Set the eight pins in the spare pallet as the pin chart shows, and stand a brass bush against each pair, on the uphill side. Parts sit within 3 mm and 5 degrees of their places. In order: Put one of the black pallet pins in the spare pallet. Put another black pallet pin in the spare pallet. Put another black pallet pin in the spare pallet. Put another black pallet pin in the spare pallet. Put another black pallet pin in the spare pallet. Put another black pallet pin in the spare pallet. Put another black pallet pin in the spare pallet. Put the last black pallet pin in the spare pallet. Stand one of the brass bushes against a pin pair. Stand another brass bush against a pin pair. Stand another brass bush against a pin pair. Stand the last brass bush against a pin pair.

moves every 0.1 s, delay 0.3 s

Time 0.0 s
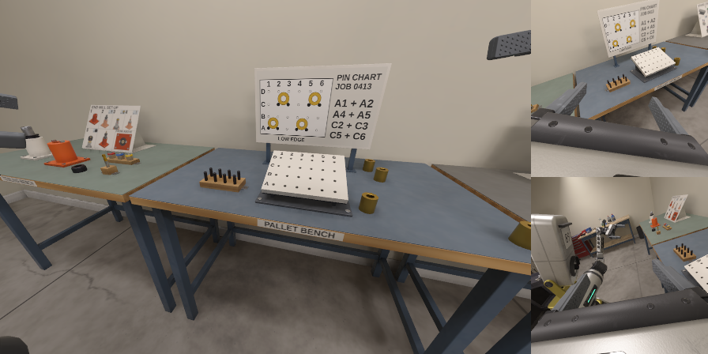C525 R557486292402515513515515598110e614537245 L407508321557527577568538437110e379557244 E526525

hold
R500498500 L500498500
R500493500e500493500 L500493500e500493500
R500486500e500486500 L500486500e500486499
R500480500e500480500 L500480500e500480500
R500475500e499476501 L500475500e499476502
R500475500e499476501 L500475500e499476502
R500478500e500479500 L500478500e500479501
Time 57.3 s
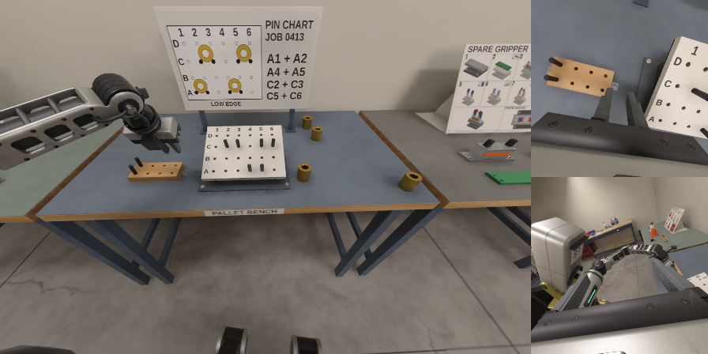C544 R532478311403516479482515597110e601530285 L427579362496589545600501507025e385539282 E506544

L448509512496496500500
L451513511496497500500
L462516509497498500500
L476518506498498500500
L489514503
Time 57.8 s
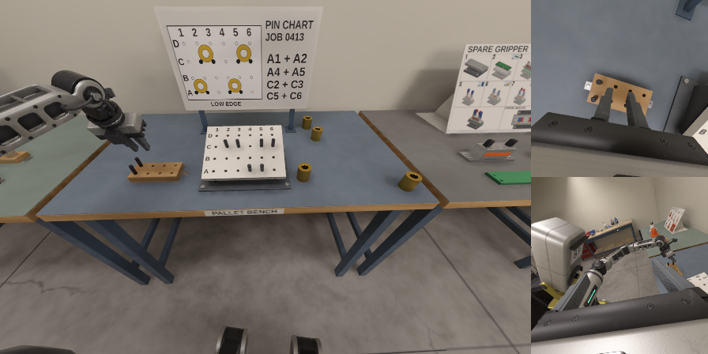C544 R532478311403516479482515597110e601530285 L399583368495593537599500513025e383538279 E506544

L497507501
hold
L500500500
hold
hold
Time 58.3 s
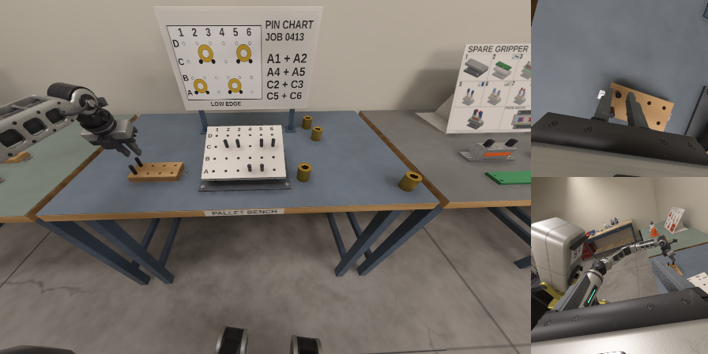C544 R532478311403516479482515597110e601530285 L390589370495594534599500515025e384540280 E506544

L500508500
L500516500
L500521500
L500520500
L500514501
L500507500
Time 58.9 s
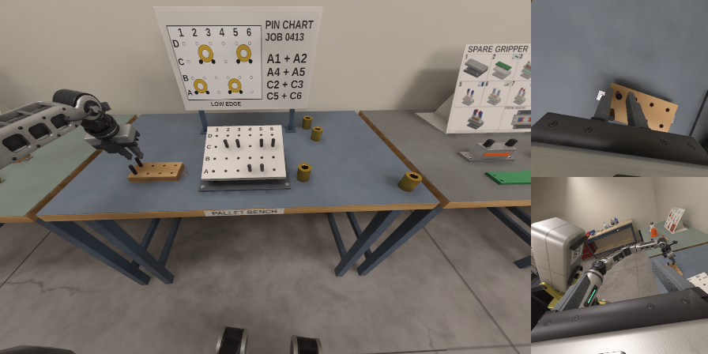C544 R532478311403516479482515597110e601530285 L390594370494594534599500515025e384541280 E506544

L501502500
hold
L500500500
L500500500500500500475
hold
hold
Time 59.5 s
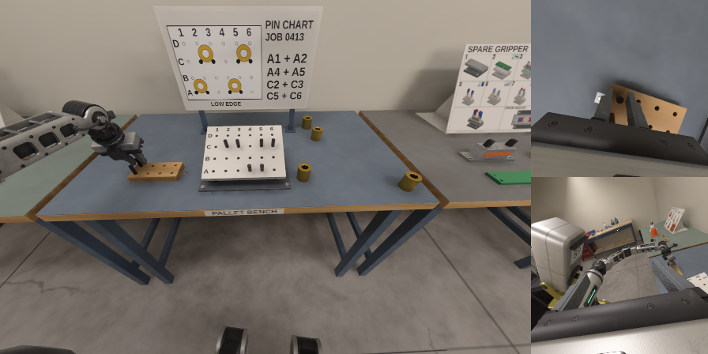C544 R532478311403516479482515597110e601530285 L390599371494594534599500515025e385543280 E506544

hold
hold
L500496500
L500492500
L500486500
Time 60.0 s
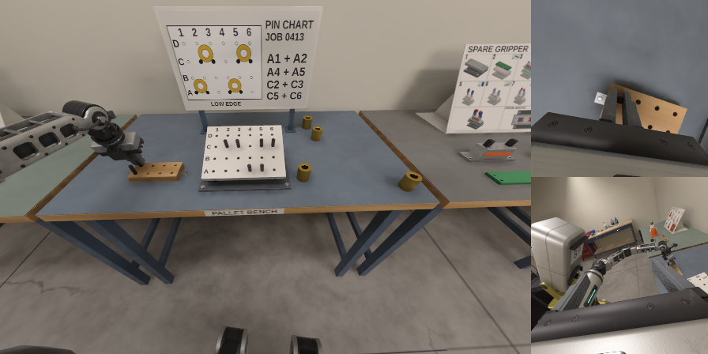C544 R532478311403516479482515597110e601530285 L390599371494594534599500515011e385543280 E506544

L501483500
L509479497501500500500e496489496
L520476493502501500500e494489493
L533478489503501500500
L543483486503501500500
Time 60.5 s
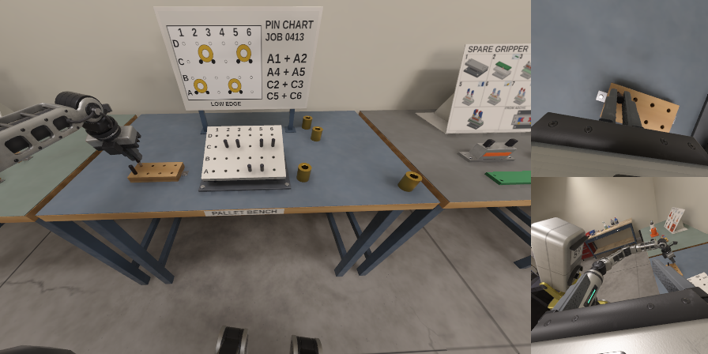C544 R532478311403516479482515597110e601530285 L390593370494594534599500515011e384542280 E506544

L547486485503501500500
L548488485504501500500
L549490484504502500500
L549492484504502500500
L549493485505502500500
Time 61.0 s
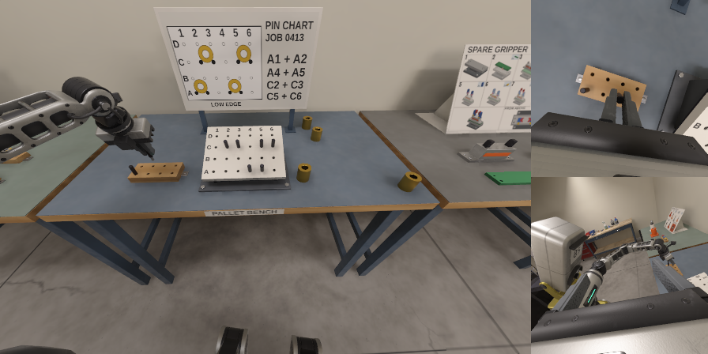C544 R532479311403515479481515597110e601530285 L410583364494591540599500514011e382539277 E506544

L549494486506502500500
L550495486507502500500
L550496486507502501500e515503519
L550498487508502501500
L550500489510503501500
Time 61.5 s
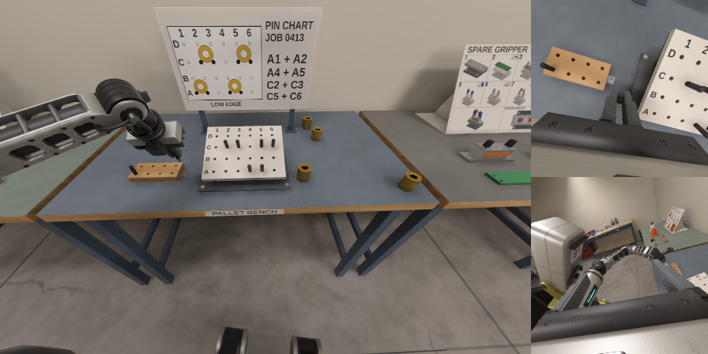C544 R532479311403516479481515597110e601530285 L436579356495587549599499510011e384540281 E506544

L548506491510504501500
L543510494510503501500
L529514499507502500500
L515515503
L505510503501501500500
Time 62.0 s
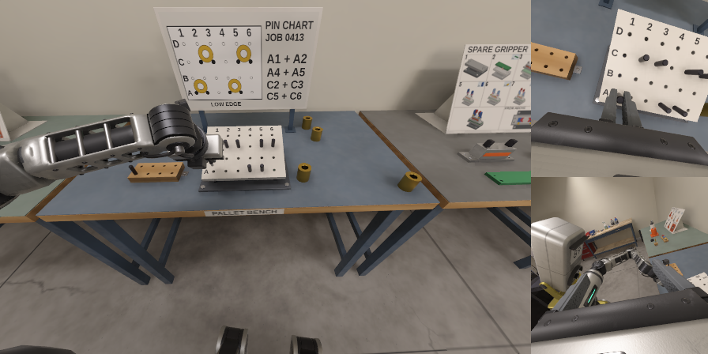C544 R532478311403516479482515597110e601530285 L463579350497577563600500505011e395544292 E506544

hold
L500500500
L500500500
hold
hold
L500501500
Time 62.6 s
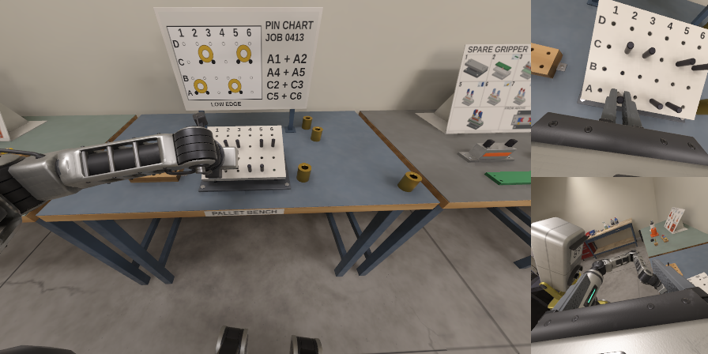C544 R532478311403516479482515597110e601530285 L469584350497574567600500504011e400549295 E506544

L500503501
L500505502
L500506502
L500506502
L500505502
L500505502
L500505502
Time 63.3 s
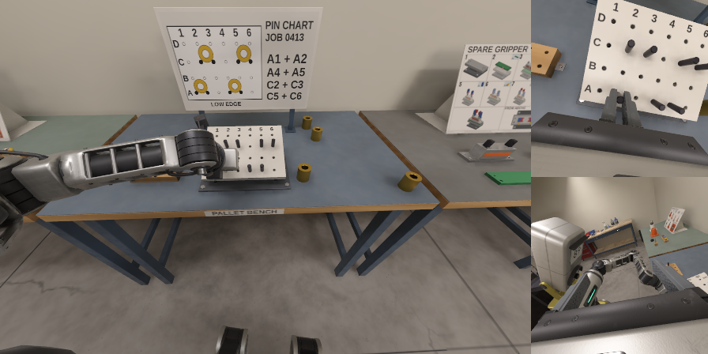C544 R532479311403516479482515597110e601530285 L469586351497574567600500504011e401550295 E506544

L500505502
L500505502
hold
hold
hold
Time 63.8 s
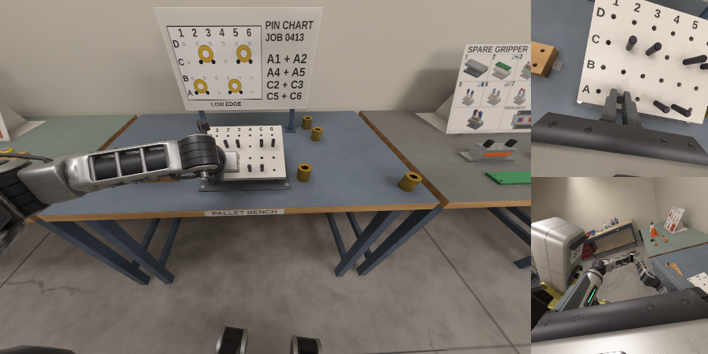C544 R532479311403516479482515597110e601530285 L469589352497574567600500504011e401551295 E506544

L500501500500500500514
hold
hold
hold
L499497500
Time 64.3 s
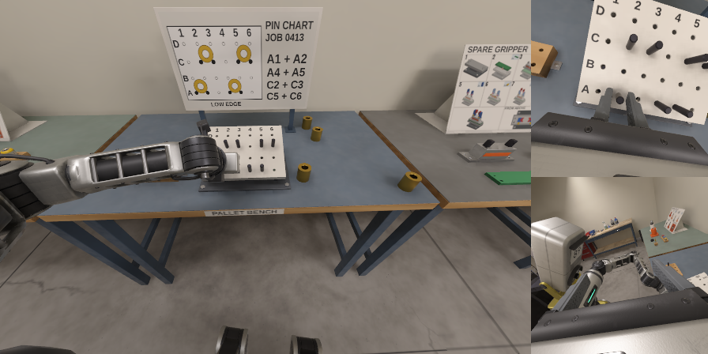C544 R532479311403516479482515597110e601530285 L469590352497574567600500504025e401551295 E506544

L499489496
L495479493498499500500
L484470490495498499500e488479496
L470470492491497499500e479476489
L456480498488496499500
L448493504486495499500
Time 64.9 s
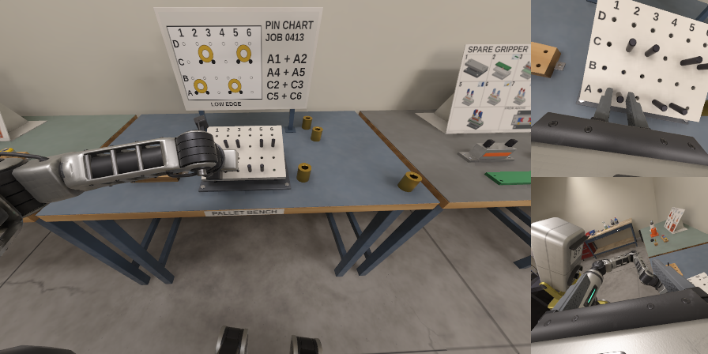C544 R532478311403515479482515597110e601530285 L468585351497575567600500504025e400549295 E506544

L444500507487495498500
L444503508489496499500
L444504509491497499500
L445504510493498499500
L445505510495498500500
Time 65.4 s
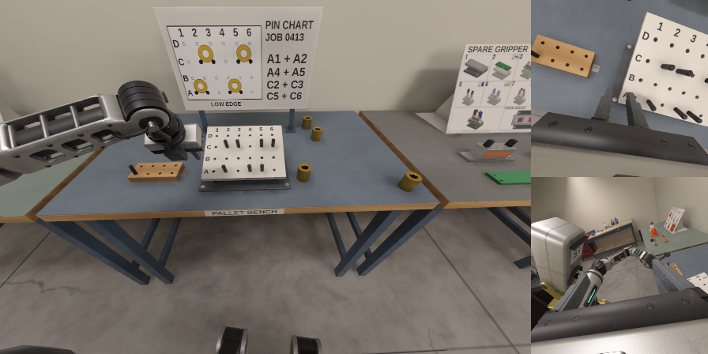C544 R532478311403515479482515597110e601530285 L445577350495587550599499512025e388540285 E506544

L445505510496498500500
L445506511496498500500
L446509511497499500500
L449514510497499500500
L455518508498499500500
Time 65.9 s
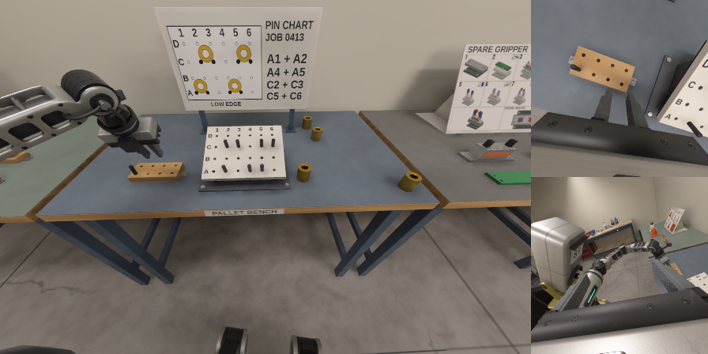C544 R532478311403515479482515597110e601530285 L415579356494592538599500516025e380538274 E506544

L471520505499499500500
L485518502
L495510501
hold
hold
